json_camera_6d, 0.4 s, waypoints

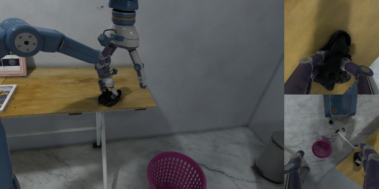R -61 -57 552, -10 84 53, -85 -35 40, 126, tips 0 -75 146, 12 74 147, -12 74 147. L -168 9 994, 7 70 71, 80 38 -46, 3, tips 0 15 142, 12 -6 146, -12 -4 142. Camera 1316, 10 -84 -53
{"right": {"position": [-0.061, -0.057, 0.552], "rotation": [-0.520, 0.409, -0.750, -0.849, -0.346, 0.400], "gripper": 0.126, "thumb": [0.000, -0.075, 0.146], "index": [0.012, 0.074, 0.147], "middle": [-0.012, 0.074, 0.147]}, "left": {"position": [-0.168, 0.009, 0.994], "rotation": [0.589, -0.600, 0.541, 0.805, 0.378, -0.458], "gripper": 0.003, "thumb": [0.000, 0.015, 0.142], "index": [0.012, -0.006, 0.146], "middle": [-0.012, -0.004, 0.142]}}

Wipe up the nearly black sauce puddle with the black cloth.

{"right": {"position": [-0.061, -0.057, 0.553], "rotation": [-0.520, 0.409, -0.750, -0.849, -0.346, 0.399], "gripper": 0.126, "thumb": [0.000, -0.075, 0.146], "index": [0.012, 0.074, 0.147], "middle": [-0.012, 0.074, 0.147]}, "left": {"position": [-0.169, 0.013, 0.995], "rotation": [0.590, -0.598, 0.543, 0.805, 0.378, -0.458], "gripper": 0.000, "thumb": [0.000, -0.012, 0.127], "index": [0.012, 0.020, 0.131], "middle": [-0.012, 0.011, 0.134]}}
